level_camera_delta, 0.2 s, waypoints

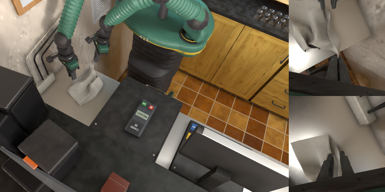R -273 991 728, 0 100 1, -69 0 72, 18. L -157 968 836, -24 97 -2, -38 -8 92, 2. Base. Camera 1966, 10 84 53, 99 -11 0

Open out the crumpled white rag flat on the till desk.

R507495506499502501500 L510504509500500500498 B500500500
